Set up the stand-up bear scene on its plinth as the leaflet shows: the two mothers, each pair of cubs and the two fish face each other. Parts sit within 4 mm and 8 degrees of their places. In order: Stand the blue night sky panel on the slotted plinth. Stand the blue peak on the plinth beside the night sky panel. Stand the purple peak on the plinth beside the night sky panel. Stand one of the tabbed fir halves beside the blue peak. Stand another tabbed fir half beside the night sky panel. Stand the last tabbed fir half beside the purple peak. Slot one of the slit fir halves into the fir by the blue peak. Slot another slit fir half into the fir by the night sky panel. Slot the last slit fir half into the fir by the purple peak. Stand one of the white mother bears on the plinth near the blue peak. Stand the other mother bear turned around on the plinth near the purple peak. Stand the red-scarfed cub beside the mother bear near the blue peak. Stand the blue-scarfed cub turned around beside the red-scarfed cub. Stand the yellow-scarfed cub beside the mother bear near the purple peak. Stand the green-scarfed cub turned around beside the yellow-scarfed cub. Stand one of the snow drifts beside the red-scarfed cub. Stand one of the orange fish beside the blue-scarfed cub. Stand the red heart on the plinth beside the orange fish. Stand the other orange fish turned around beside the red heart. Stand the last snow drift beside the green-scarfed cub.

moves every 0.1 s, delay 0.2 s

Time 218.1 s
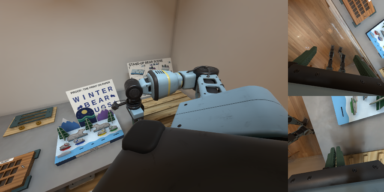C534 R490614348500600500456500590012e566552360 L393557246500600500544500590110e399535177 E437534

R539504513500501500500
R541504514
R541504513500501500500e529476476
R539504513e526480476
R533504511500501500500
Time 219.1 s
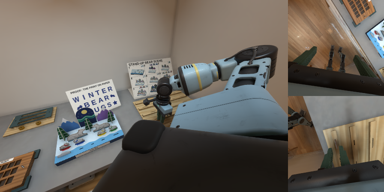C534 R524617360500600499458501591020e591530341 L393557246500600500544500590110e399535177 E437534

hold
R500506500
R501514501501501501500
R501520501
R501523500
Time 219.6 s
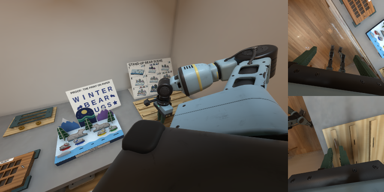C534 R524619360500600500458500591020e591530341 L393557246500600500544500590110e399535177 E437534

R500521500
R500515500
R500509500
R500505500
R500502500
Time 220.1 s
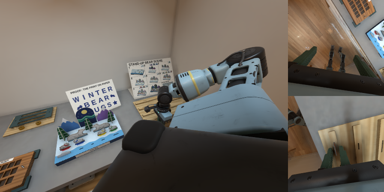C534 R525629360500600500459500591020e588532344 L393557246500600500544500590110e399535177 E437534

hold
hold
R500500500500500500480
hold
hold
hold
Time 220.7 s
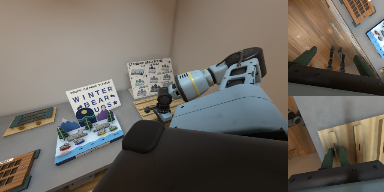C534 R525630360500600500459500591019e588533345 L393557246500600500544500590110e399535177 E437534

R500498501
R500491501
R498484500
R492478498e505499496
R485476495e501504500
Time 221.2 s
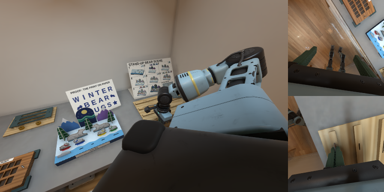C534 R525629360500600500459500591002e588532344 L393557246500600500544500590110e399535177 E437534

R472479490500499499500
R460484486
R454488485500499500500
R453491484499499500500
R452493484500498500500
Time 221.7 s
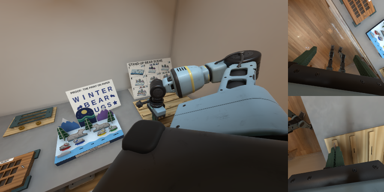C534 R513617356500600501458499591002e585536348 L393557246500600500544500590110e399535177 E437534

R452495484
R452496484500499500500
R451497484
R451498484500499500500e447528511
R451499483
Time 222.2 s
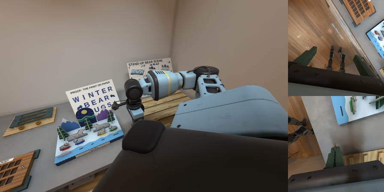C534 R489614348500600501456499590002e562554361 L393557246500600500544500590110e399535177 E437534

R451500484500499500500
R452501484500498500500
R452502484
R452504484
R452505484500499501500
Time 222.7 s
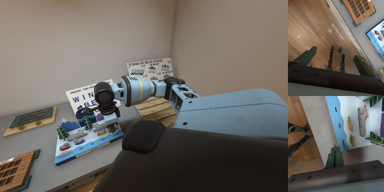C534 R460613338501600500454500589002e532568363 L393557246500600500544500590110e399535177 E437534

R453506484
R456508486501499501500
R461511488501499501500
R469513490
R478514493
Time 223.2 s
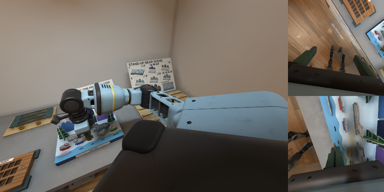C534 R434617329501600500453500588002e505574355 L393557246500600500544500590110e399535177 E437534

R489514497
R496513499
R499507500
hold
hold
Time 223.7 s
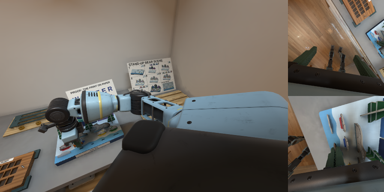C534 R424624326500600501453499588002e496577350 L393557246500600500544500590110e399535177 E437534

R501501500
R501503500499499500500
R501505500
R501505500
R500505500
R500506500
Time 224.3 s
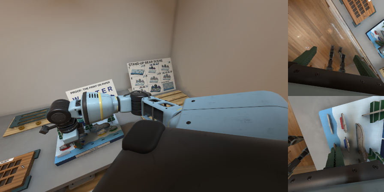C534 R424625326500600500452500588002e497578350 L393557246500600500544500590110e399535177 E437534

R500506500
R500506500
R500506500
R500505500
R500503500
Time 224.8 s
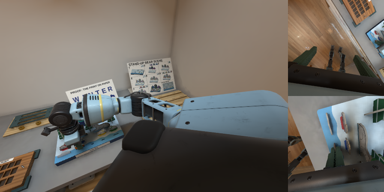C534 R424629326500600500452500588002e497579349 L393557246500600500544500590110e399535177 E437534

hold
hold
R500502500500500499518
Re499497500
hold
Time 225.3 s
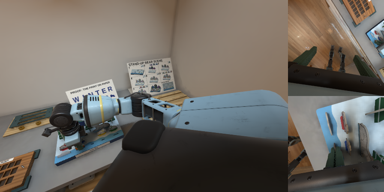C534 R424630326500600500452500588003e497579349 L393557246500600500544500590110e399535177 E437534

hold
R500496500
R500488500
R500478500
R501469500
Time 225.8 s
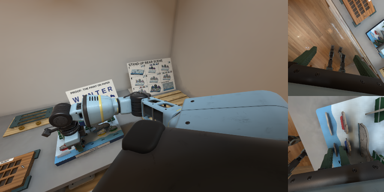C534 R424630326500600500452500588020e497579349 L393557246500600500544500590110e399535177 E437534

R511468504
R528473510
R542480516
R549487518
R551492518500501500500
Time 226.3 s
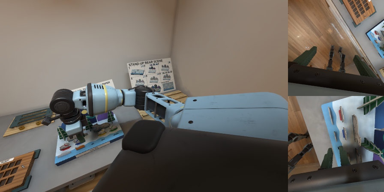C534 R432614329500600500452500588020e501573354 L393557246500600500544500590110e399535177 E437534

R551495518
R552496518
R552497519499501499500
R552498519
R551499518
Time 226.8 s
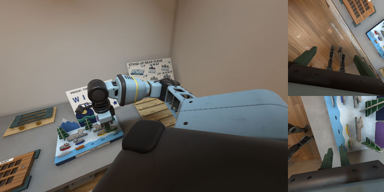C534 R460610339499600500453499588020e529568363 L393557246500600500544500590110e399535177 E437534

R551499518500501500500
R551499519
R551500519500501499500
R551501519500501499500
R551501518500501500500e548464473
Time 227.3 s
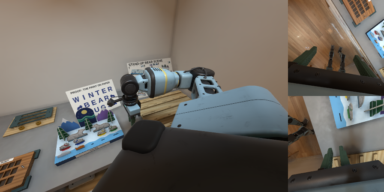C534 R488609350500600500454500589020e561554361 L393557246500600500544500590110e399535177 E437534

R551501519e545467469
R551502519500501500500e538470468
R551503519e532473468
R550504519500501500500e528478468
R551505519e524482469
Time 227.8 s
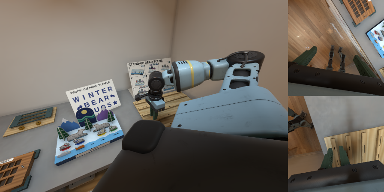C534 R516610360500600500456500590020e587535346 L393557246500600500544500590110e399535177 E437534

R551505519500501500500e520486472
R551506519e517490475
R549508518500501500500
R546510517
R540511515501501500500
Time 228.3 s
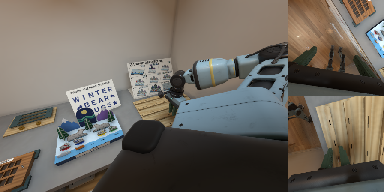C534 R544613371500600499457500590020e600526330 L393557246500600500544500590110e399535177 E437534

R533512512
R523513509
R513513505
R506510502
hold
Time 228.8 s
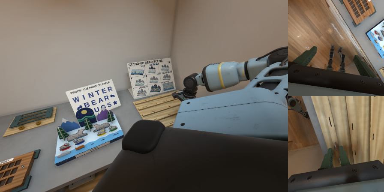C534 R562620377500600500458500591020e603526324 L393557246500600500544500590110e399535177 E437534

R500501500
hold
hold
R499509500
R499517500
R500517500
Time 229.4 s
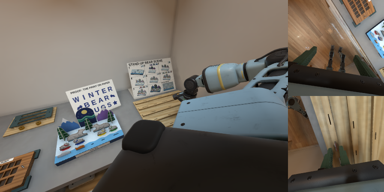C534 R563621377500600500458500591020e603526325 L393557246500600500544500590110e399535177 E437534

R500513500
R500509499500500499500
R500505500
hold
R500500500
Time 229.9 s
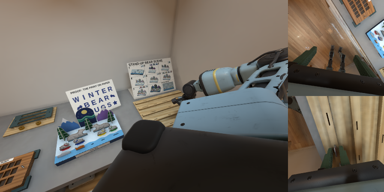C534 R563629377500600500458500591020e602528329 L393557246500600500544500590110e399535177 E437534

R500500500500500500480
hold
hold
hold
R500499500
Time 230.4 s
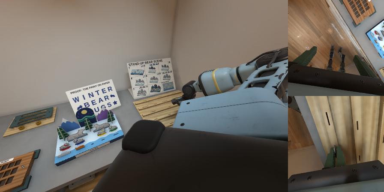C534 R563629377501600500458501591003e601529329 L393557246500600500544500590110e399535177 E437534

R500492500e504501495
R498485500
R493479498
R485476494
R471479490
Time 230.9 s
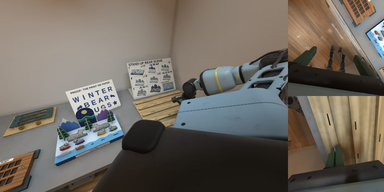C534 R562626377501600500458500591002e602528327 L393557246500600500544500590110e399535177 E437534

R460485486
R453489484499499500500
R451491483
R450493482e486512522
R451495482500499501500
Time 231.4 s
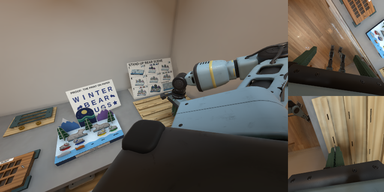C534 R543616370501600500457501590002e600526330 L393557246500600500544500590110e399535177 E437534

R450496483
R450496483500499500500
R450497482
R451498483499499500500
R451499483
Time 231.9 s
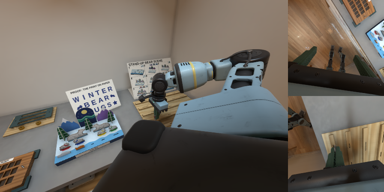C534 R515613360501600500456500590002e589533344 L393557246500600500544500590110e399535177 E437534

R450499483500499500500
R450500483
R450500483500499500500
R450501482500499500500
R450502482e445527510
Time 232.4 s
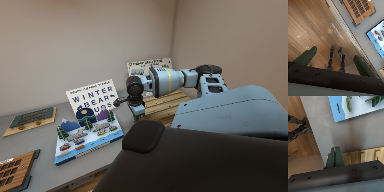C534 R488612351501600499455501589002e567551359 L393557246500600500544500590110e399535177 E437534

R450503483501499500500
R450503483
R451505482500499500500
R451506483
R454508484500499501500
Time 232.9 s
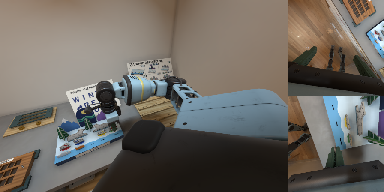C534 R460614341501600500454501589002e536566363 L393557246500600500544500590110e399535177 E437534

R458509486
R466511489
R474513491
R484514495
R493513498
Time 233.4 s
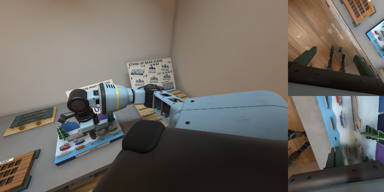C534 R438619333501600500453501588002e512574358 L393557246500600500544500590110e399535177 E437534

R499508500500499500500
hold
hold
R500500499
R500501499
hold
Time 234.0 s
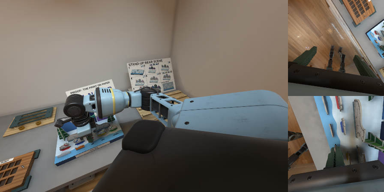C534 R435623332500600500452500588002e508576356 L393557246500600500544500590110e399535177 E437534

R500503500
R500505500
R500506500
R499505500501500501500
R500506500
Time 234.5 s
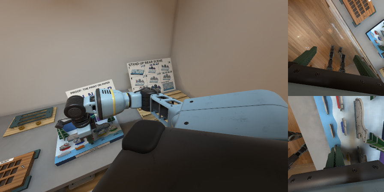C534 R435625332500600500452500588002e508577356 L393557246500600500544500590110e399535177 E437534

R500506500
R500506500
R500507500
R500505500
hold
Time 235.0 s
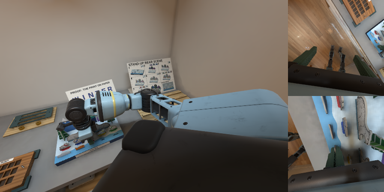C534 R435628332500600501452499588002e508578355 L393557246500600500544500590110e399535177 E437534

hold
hold
R500500500
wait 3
R500500500500500500518
hold
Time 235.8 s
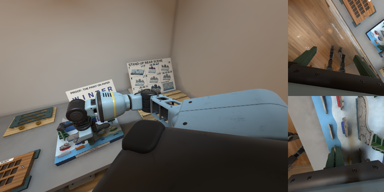C534 R435629332500600501452499588002e508578355 L393557246500600500544500590110e399535177 E437534

hold
hold
R500498500
R500492500
R500484500
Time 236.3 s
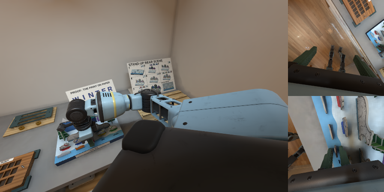C534 R435629332500600501452499588020e508578355 L393557246500600500544500590110e399535177 E437534

R500474500
R504468502499503500500
R520471508499512500500
R539478514500521499500
R551485519500527499500
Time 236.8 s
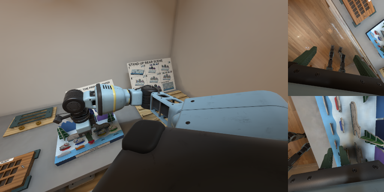C534 R436616333499600500456500590020e508574356 L393557246500600500544500590110e399535177 E437534

R556490521500530499500
R558494521500532500500
R558497521499533500500
R559498521499533499500
R558498521499532499500
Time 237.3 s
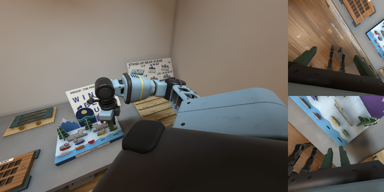C534 R462610342499600501502499600020e535568363 L393557246500600500544500590110e399535177 E437534

R558498522499532500500
R558499522500532500500
R558500521500532499500e555454472
R557501521499532499500e548459468
R557501522499532500500e541464465
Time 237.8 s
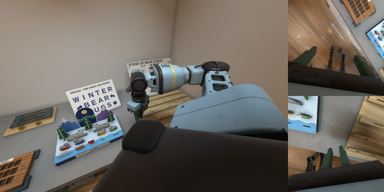C534 R494609355499600501560500580020e571547357 L393557246500600500544500590110e399535177 E437534

R558501523500532500500e536467464
R558502522500532500500e529473465
R558502522500532500500e524478467
R558504522500532499500e519484471
R557504522500532499500e516488475
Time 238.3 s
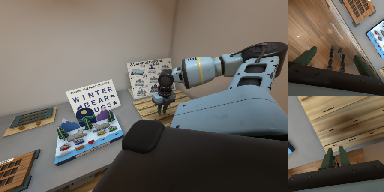C534 R529610368500600500597500525020e593527339 L393557246500600500544500590110e399535177 E437534

R557504521500532500500e513492478
R558504522500532500500
R558506522500532500500
R557507522500531500500
R556508521500531499500
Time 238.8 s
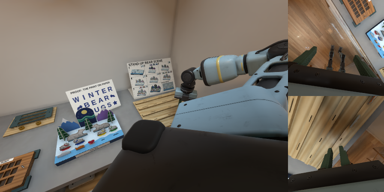C534 R558612379500600500595500470020e601521325 L393557246500600500544500590110e399535177 E437534

R555508521500530499500
R551509519500528500500
R544511517500524500500
R535512513500519500500
R527512510500515499500
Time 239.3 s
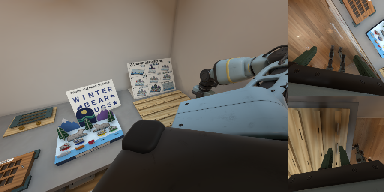C534 R590617391500600500559500419020e603524324 L393557246500600500544500590110e399535177 E437534

R516513507500509499500
R508512503500505499500
R502507501
R501502500501500500500
hold
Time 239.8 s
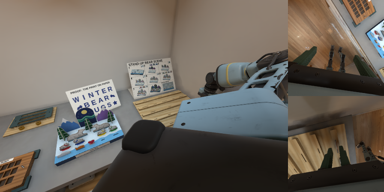C534 R601623395500600499542499409020e602530328 L393557246500600500544500590110e399535177 E437534

R500499500
hold
hold
R500505499
R500512499
R500515499
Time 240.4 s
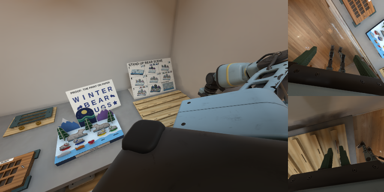C534 R601623395500600500542500409020e603530328 L393557246500600500544500590110e399535177 E437534

R500514500
R500510500
R500505500500500500480
R500502500
hold
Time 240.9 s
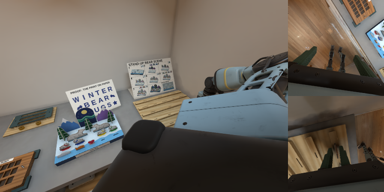C534 R601629395500600500542500409020e602533330 L393557246500600500544500590110e399535177 E437534

hold
hold
R500496500
R500489500e503498495
R495481499500497500500
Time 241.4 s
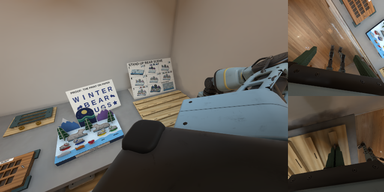C534 R601630395500600500542500409002e602533330 L393557246500600500544500590110e399535177 E437534

R488477496500492500500
R475478491500485500500
R462483486500478500500
R452488482500472500500
R446490480500468501500
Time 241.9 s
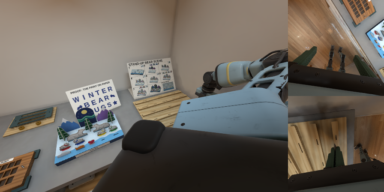C534 R593620392500600500557500418002e603528326 L393557246500600500544500590110e399535177 E437534

R444492480499467501500
R443494480499467500500
R443495480500466500500e495501509
R443496480500466500500e494505512
R444497480500467500500e491507517
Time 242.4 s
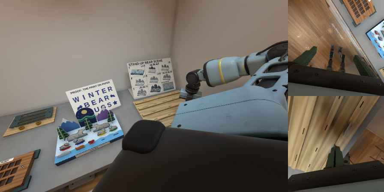C534 R566615382500600500591499459002e601522325 L393557246500600500544500590110e399535177 E437534

R444498479500467500500
R443497480500466501500
R444499480499466500500
R444499480499466500500
R443500480500467500500
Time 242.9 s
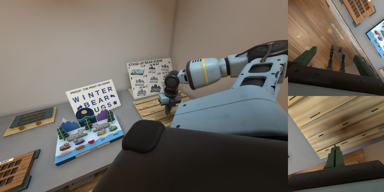C534 R532613370501600500595499530002e595526335 L393557246500600500544500590110e399535177 E437534

R443500480500467500500
R443501479500466501500
R444501480500466501500
R444502480500467500500
R443503480500467500500
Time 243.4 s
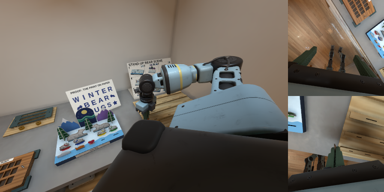C534 R500614358500600500558500582002e578541353 L393557246500600500544500590110e399535177 E437534

R443504480501466500500e442539516
R443504480501466501500
R444505480500467501500
R449508481500470500500
R454509484501473500500
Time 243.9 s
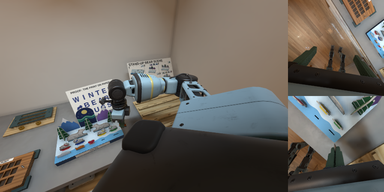C534 R469615347500600500498500600002e548563363 L393557246500600500544500590110e399535177 E437534

R462510487500477501500
R470511489500482501500
R480513493500488501500
R489513497500494501500
R497510499500498500500
